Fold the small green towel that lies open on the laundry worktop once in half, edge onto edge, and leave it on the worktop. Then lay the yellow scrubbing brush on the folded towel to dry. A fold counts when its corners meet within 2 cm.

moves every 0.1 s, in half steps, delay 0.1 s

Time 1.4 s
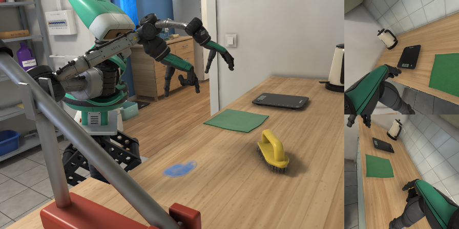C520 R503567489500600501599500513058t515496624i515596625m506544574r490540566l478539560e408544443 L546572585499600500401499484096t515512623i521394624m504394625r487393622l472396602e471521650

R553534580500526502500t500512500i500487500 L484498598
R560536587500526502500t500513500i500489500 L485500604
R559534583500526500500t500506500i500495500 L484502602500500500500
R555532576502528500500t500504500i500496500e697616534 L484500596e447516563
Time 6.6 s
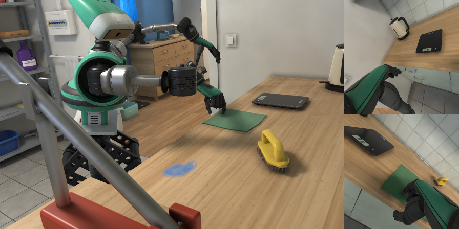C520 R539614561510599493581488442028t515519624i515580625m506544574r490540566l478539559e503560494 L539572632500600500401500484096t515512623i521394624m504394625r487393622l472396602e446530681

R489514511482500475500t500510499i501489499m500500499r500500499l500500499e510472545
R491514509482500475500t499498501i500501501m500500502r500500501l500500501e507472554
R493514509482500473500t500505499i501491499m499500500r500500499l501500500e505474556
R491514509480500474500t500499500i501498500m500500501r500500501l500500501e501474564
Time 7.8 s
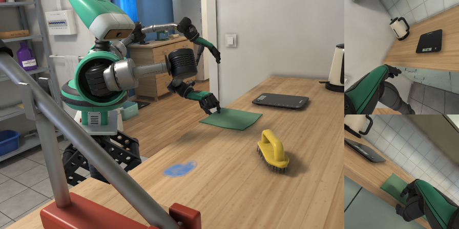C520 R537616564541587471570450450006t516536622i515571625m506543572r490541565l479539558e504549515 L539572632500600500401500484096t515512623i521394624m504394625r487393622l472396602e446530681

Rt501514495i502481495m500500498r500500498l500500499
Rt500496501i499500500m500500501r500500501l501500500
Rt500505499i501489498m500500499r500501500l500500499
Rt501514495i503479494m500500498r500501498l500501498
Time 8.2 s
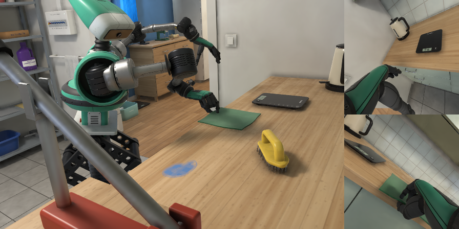C520 R536615565541587471571450450003t516538622i515567624m506543573r490540565l479539559e504549515 L539572632500600500401500484096t515512623i521394624m504394625r487393622l472396602e446530681

Rt502522490i504474490r500500497l501500497
Rt502517492i504476491m500500497r500500497l501501498
Rt501508497i503483495m500500497r500500497l501501498
Rt500502500i502488497m500500497l500500498
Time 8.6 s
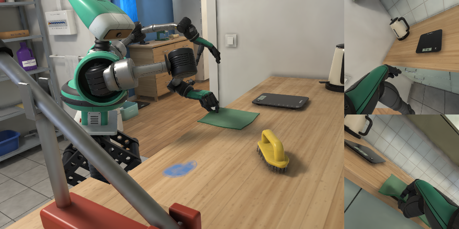C520 R536615564541586471570450450000t517547620i516563624m506543569r490541562l479540556e504549515 L538572632500600500401500484096t515512623i521394624m504394625r487393622l472396602e446530681

R498508502i501489497m500500497r500500497l500500498
R498506504m500500497l500500498
R496504504m500500497r500501497l500501498
R497504506m500501498l500501498
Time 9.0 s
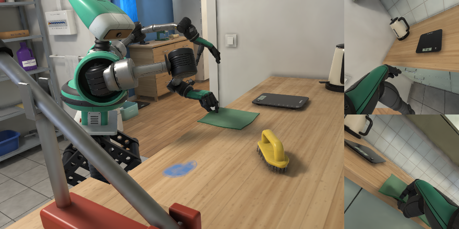C520 R536615565541586471570450450000t516544621i515563624m506543565r490541559l479540553e504549515 L538572632500600500401500484096t515512623i521394624m504394625r487393622l472396602e446530681

R497502506m500501498e499494508
R497500506m500501499r499501499l500501499
R497498506m500501499
R496498504i502490498
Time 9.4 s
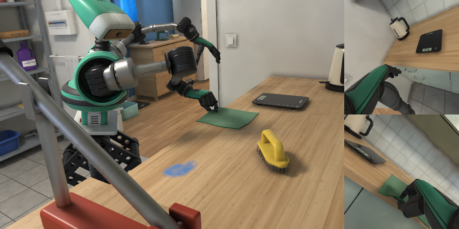C520 R536614566541587471570450450000t516545621i515562624m507544563r490542557l478542551e504548517 L539572632500600500401500484096t515512623i521394624m504394625r487393622l472396602e446530681

Rt500503499r500501499
R498500502t500504499
Ri501490497
Rt500505499
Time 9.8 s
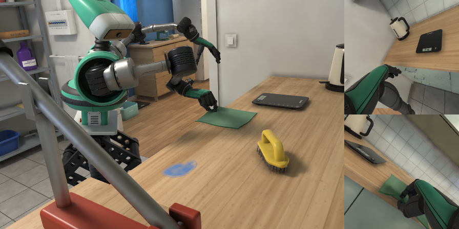C520 R535614566541587471571450450000t516544621i516561624m506545563r490543556l478542551e504548517 L539572632500600500401500484096t515512623i521394624m504394625r487393622l472396602e446530681

Rt500506498
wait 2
R504494496505500508500
R507488493509502513500e500484472
R515478489516504521500e497470460
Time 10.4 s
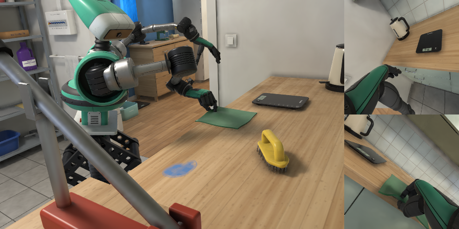C520 R535614566539588472572452449000t516544622i516561624m507545562r490543556l478542551e504548516 L539572632500600500401500484096t515512623i521394624m504394625r487393622l472396602e446530681

R519474484520504528500i502490497e492458454
R519470482523504532500e488448447
R519470482523504532500e486454447
R521474484525502532500
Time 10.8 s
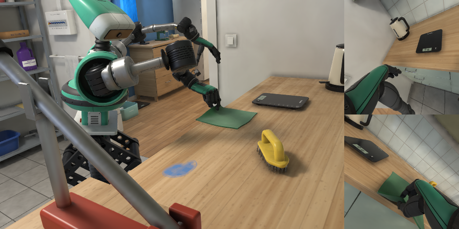C520 R538610564522596483577472442000t516543622i516560624m507545562r490543556l478542551e503540507 L539572632500600500401500484096t515512623i521394624m504394625r487393622l472396602e446530681

R523478482525502532500t501508497
R522484480525500532500i501491497
R522486480525500532500
R523488482525500532500
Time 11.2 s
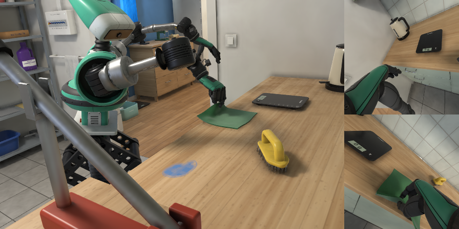C520 R541606561500600500579500439000t515543622i517559624m507545562r490543556l478542551e500538496 L539572632500600500401500484096t515512623i521394624m504394625r487393622l472396602e446530681

R523488482525500532500
R522492480525500530500
R522498478525500530500
R524500480525500532500
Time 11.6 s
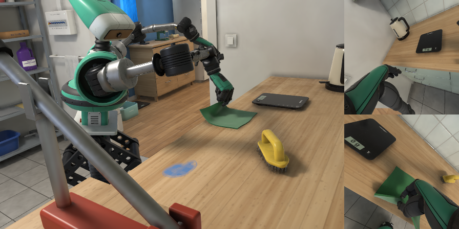C520 R545604558478596517576528441000t515543622i516558624m507545562r490543556l478542551e499541488 L539572632500600500401500484096t515512623i521394624m504394625r487393622l472396602e446530681

R524504480525500532500
R524506480525500530500
R524510478522500526500
R528516474518500523500
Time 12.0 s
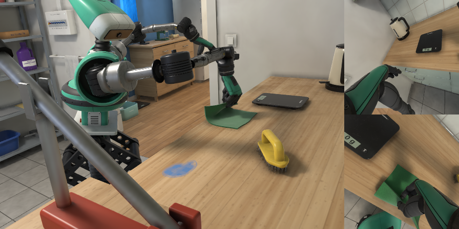C520 R549604555458585533567553448000t515543622i517558624m507545562r490543556l478542551e499547484 L539572632500600500401500484096t515512623i521394624m504394625r487393622l472396602e446530681

R532520471514500519500
R536522469509500513500
R536520471507500507500
R536514473500500500500
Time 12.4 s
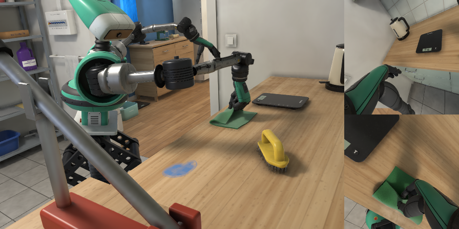C520 R555607549447574541559567455000t515543622i517557624m507545562r490543556l478542551e500552485 L539572632500600500401500484096t515512623i521394624m504394625r487393622l472396602e446530681

R536510473496500494500
R536506471493500491500
R534506473493500491500
R528504478495500492500
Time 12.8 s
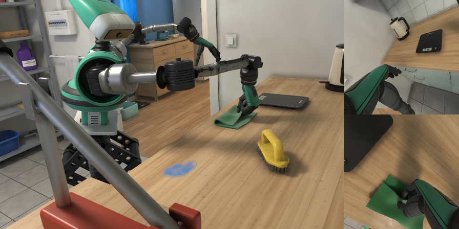C520 R562610544448576540560566454000t515543622i517557624m507545562r490543556l478542551e501553488 L539572632500600500401500484096t515512623i521394624m504394625r487393622l472396602e446530681

R521504484496500494500
R511502491
hold
hold
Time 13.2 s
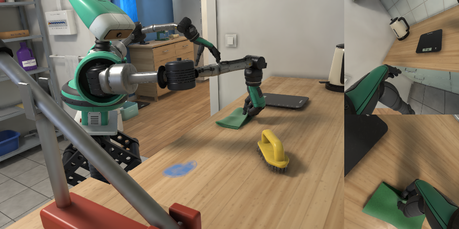C520 R567611540451579537562562452000t515543622i517557624m507545562r490543556l478542551e501553489 L539572632500600500401500484096t515512623i521394624m504394625r487393622l472396602e446530681

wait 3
Rt501507498
Rt501506498i501494498
hold
R502496498t501501499i500497499m500500502r500499502l500499501
R504494496t500492501i499503501m500499507r500499503l501499503
R507490493t500487502i499506502m500500507r500498508l501498507
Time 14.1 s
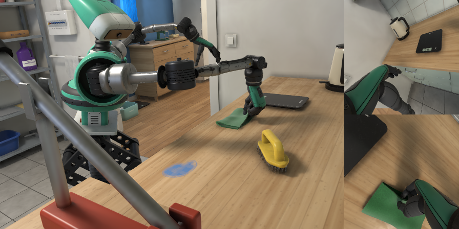C520 R567610540451579537562562452000t515542622i516558624m507545564r490542557l478541552e501553489 L539572632500600500401500484096t515512623i521394624m504394625r487393622l472396602e446530681

R509486493t500487502i499507501m500499508r500499505l501498506
R515478489498500496500t500492501
R519472486495500492500t500497500i500501500m500499504r500500502l500500502
R521464484491500489500l500500502
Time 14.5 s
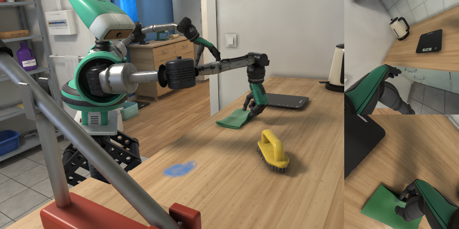C520 R570607538452580537563560451010t515529624i515565625m507543573r490541563l479539558e501552490 L539572632500600500401500484096t515512623i521394624m504394625r487393622l472396602e446530681

R517456487487500483500r500500502
R511448491482500477500r500500502e491462489
R507442493480500472500e486456481
R504438496477500470500
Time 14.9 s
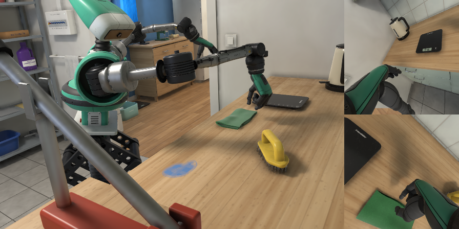C520 R573599535463588528570547446010t515529624i516565625m507543574r490541566l479539560e501547490 L539572632500600500401500484096t515512623i521394624m504394625r487393622l472396602e446530681

R502442498477500470500
R502452498480500476500
R502466500486500481500
R500482500493500491500
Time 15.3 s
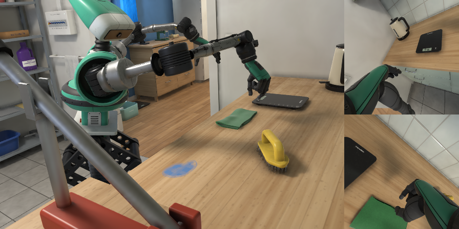C520 R575588534481597515577524441010t515529624i516565625m507543574r490541566l479539560e498540487 L539572632500600500401500484096t515512623i521394624m504394625r487393622l472396602e446530681

hold
R500500498
hold
hold
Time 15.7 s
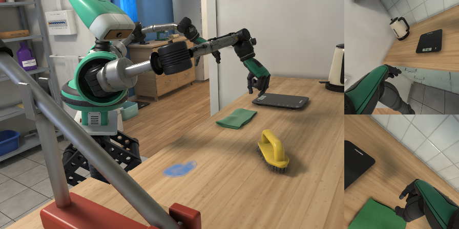C520 R575587534483598513578521441010t515529624i516565625m507543574r490541566l479539560e498539486 L539572632500600500401500484096t515512623i521394624m504394625r487393622l472396602e446530681

Rt500499501i499502501m499501501
Rt499491502i500512502m499501511r500500503l500499501
Rt500476502i500522502m498510532r499501525l501497513
Rt500467499i504531499m498538546r496527550l499509537
Rt501470497i503527497m498559536r496553549l494542546
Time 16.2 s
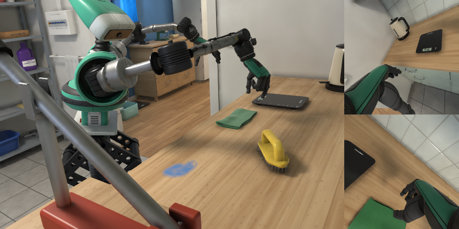C520 R575587534483598513578521441038t515512627i515583628m505548599r490539584l480536569e498539486 L539572632500600500401500484096t515512623i521394624m504394625r487393622l472396602e446530681

Ri505517497m500550516r498562526l492562527
Rt500492498m500525502r501534505l495549504
Rm500509499r501516498l499523494
Rr501507498l500508496
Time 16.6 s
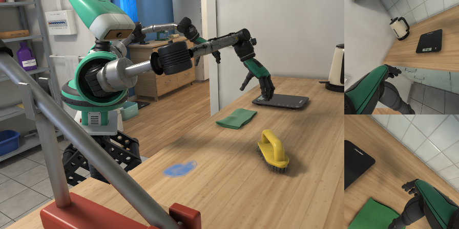C520 R575587534483598513578521441096t515488623i521604625m504604626r487600623l472597606e498539486 L539572632500600500401500484096t515512623i521394624m504394625r487393622l472396602e446530681

R498496496t500508502i500496501m500496500r500499499l500487504
R497490482498498498500t500513501i500491500m500490500r500490500
R493480462498494498500t500515501i500490500m500488500r500488500
R487466437500488496500t500511500i500493499m500488500r500489500
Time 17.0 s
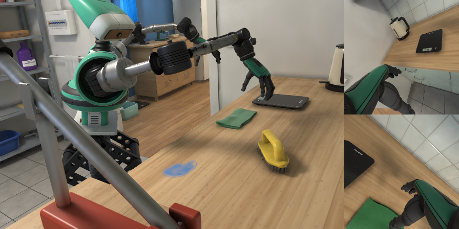C520 R575586532484598512578520441083t515498625i521595626m504598625r488597622l472587609e497538485 L539572632500600500401500484096t515512623i521394624m504394625r487393622l472396602e446530681

R481456415499484494500t500510500i500491500m500488500r500489500e458486427
R480456401497480492500t500505500i500491500m500494500r500495500
R477464398497478492500t500503500i500496500m500495500r500495500
R477480394498476494500t500502500i500497500m500497500
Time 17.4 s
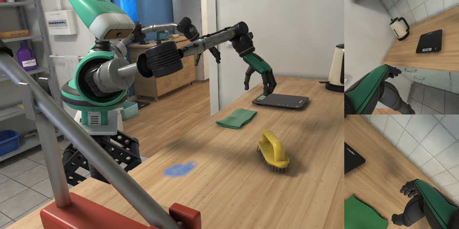C520 R571578515487599509585516451061t515509625i521584626m504586625r488586622l472585609e490537472 L539572632500600500401500484096t515512623i521394624m504394625r487393622l472396602e446530681

R479490391497474492500t500503500i500500499m500498500
R479498389497474492500t500499500
R477498390497472490500t500501500i500499500m500499500
R477498388495472490500t499500500
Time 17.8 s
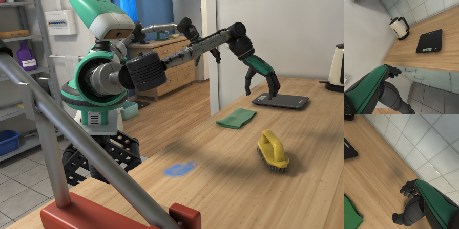C520 R567576493491599506594511467059t515510625i521584625m504584625r488584622l472585609e477542457 L539572632500600500401500484096t515512623i521394624m504394625r487393622l472396602e446530681

R477498388495472490500
R479500389497474492500
R479502391497474492500
R481504395497474492500
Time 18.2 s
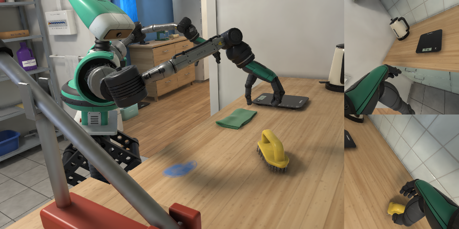C520 R563576470496600502599504485057t515511625i521583625m504583625r488584622l472585609e464549446 L539572632500600500401500484096t515512623i521394624m504394625r487393622l472396602e446530681

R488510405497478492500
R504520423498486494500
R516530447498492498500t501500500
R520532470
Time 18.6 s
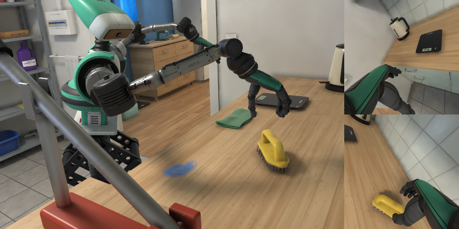C520 R561579452500600500600500499057t514511625i521583625m504583625r488584622l472585609e456553443 L538572632500600500401500484096t515512623i521394624m504394625r487393622l472396602e446530681

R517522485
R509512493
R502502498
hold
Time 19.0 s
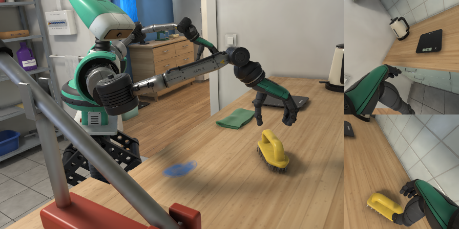C520 R564583449500600500600500499057t515511625i521583625m504583625r488584622l472585609e457553443 L539572632500600500401500484096t515512623i521394624m504394625r487393622l472396602e446530681

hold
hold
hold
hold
